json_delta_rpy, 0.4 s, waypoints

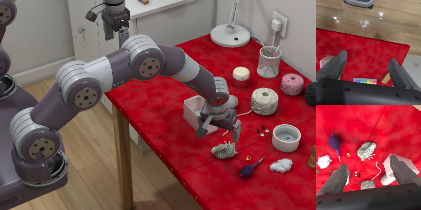R 612 -199 879, 28 19 -94, -55 84 1, 94. L 464 182 1043, 0 0 -100, 0 100 0, 94. Camera -157 -1131 1958, 39 67 -63, 86 -51 -1

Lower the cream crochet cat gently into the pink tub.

{"right": {"position": {"x": 22.5, "y": 5.9, "z": -41.9}, "rotation": {"roll": 0.7, "pitch": -2.6, "yaw": 3.5}}, "left": {"position": {"x": -0.2, "y": 0.1, "z": 0.0}}}
